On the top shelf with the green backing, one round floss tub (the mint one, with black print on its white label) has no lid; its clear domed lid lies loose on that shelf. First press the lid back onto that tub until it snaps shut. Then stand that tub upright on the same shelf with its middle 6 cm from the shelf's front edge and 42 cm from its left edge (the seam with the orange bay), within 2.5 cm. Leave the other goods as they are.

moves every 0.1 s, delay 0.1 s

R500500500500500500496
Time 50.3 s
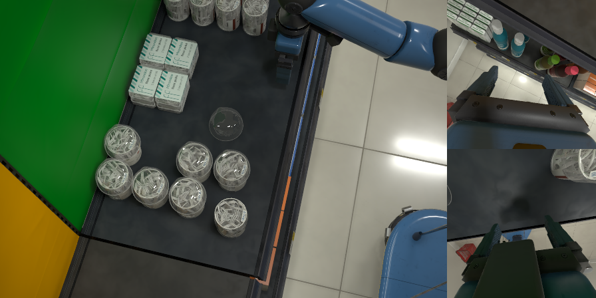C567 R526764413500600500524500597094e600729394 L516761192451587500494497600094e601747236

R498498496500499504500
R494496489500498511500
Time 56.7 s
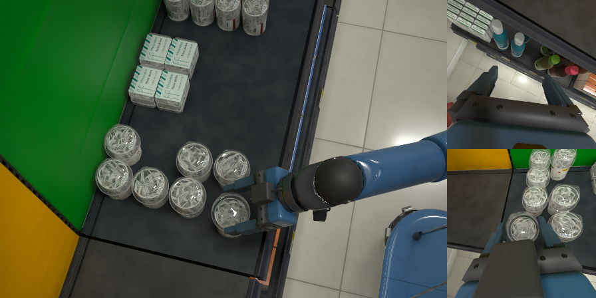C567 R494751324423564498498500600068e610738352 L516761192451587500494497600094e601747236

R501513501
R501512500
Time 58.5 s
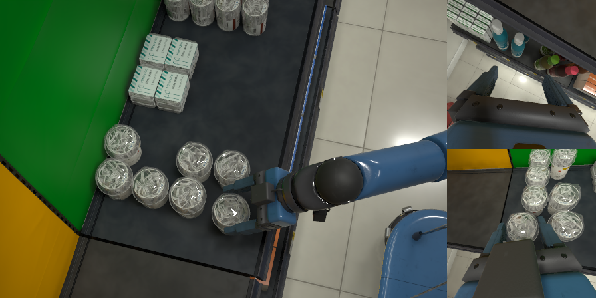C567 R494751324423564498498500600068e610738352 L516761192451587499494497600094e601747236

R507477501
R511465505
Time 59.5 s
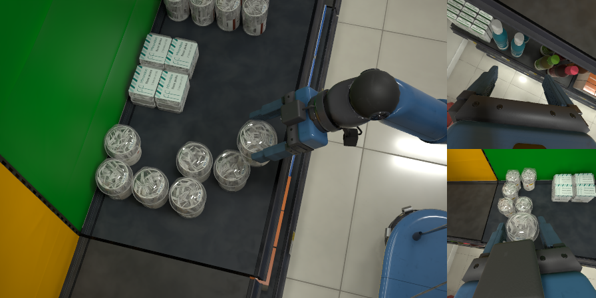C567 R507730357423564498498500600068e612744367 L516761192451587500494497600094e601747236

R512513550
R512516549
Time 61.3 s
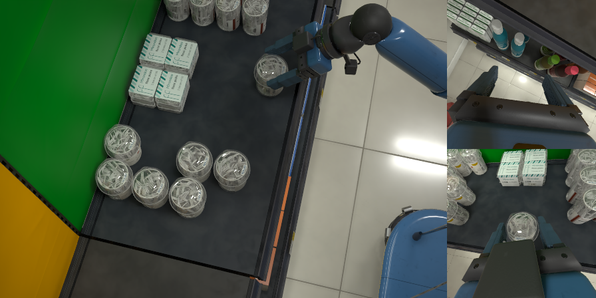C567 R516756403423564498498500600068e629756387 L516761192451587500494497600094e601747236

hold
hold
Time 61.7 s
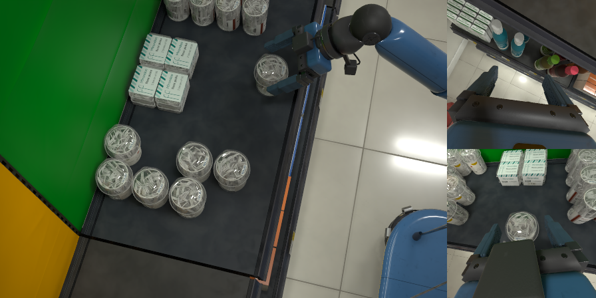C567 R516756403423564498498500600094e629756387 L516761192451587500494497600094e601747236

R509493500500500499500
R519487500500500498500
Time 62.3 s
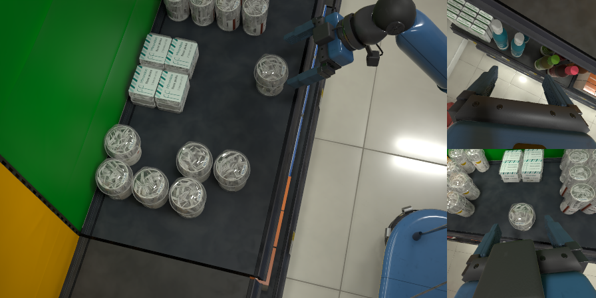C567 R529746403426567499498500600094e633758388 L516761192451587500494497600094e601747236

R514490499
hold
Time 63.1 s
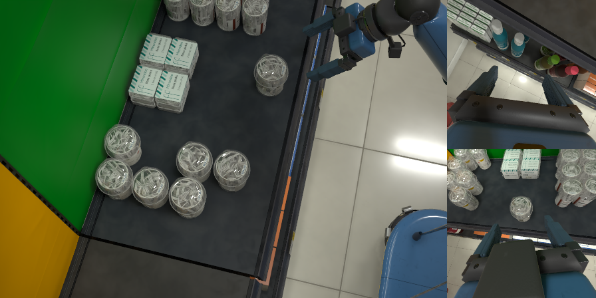C567 R535742403426568499498500600094e633758388 L516761192451587499494497600094e601747236

hold
hold
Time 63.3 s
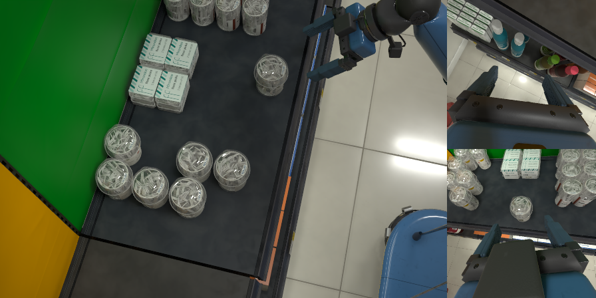C567 R535742403426568499498500600094e633758388 L516761192451587499494497600094e601747236

hold
hold
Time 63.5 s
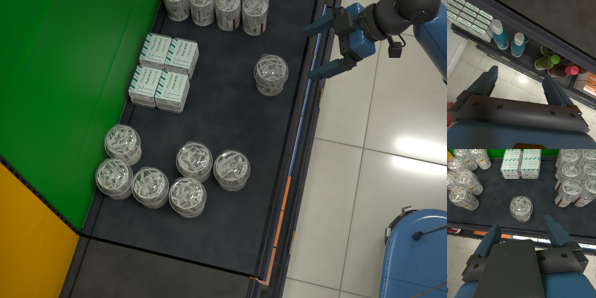C567 R535742403427568499498500600094e633758388 L516761192451587499494497600094e601747236

hold
hold
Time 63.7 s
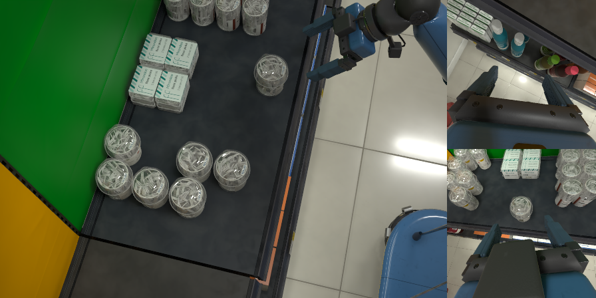C567 R535742403426568499498500600094e633758388 L516761192451587499494497600094e601747236

hold
hold
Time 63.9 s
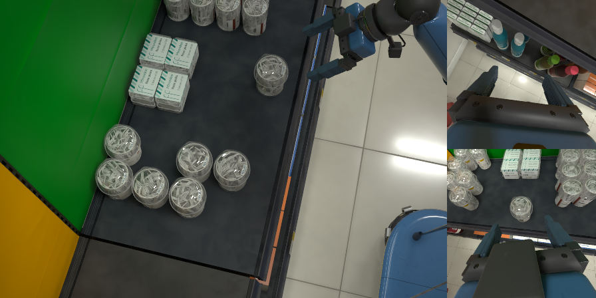C567 R535742403426568499498500600094e633758388 L516761192451587499494497600094e601747236

done
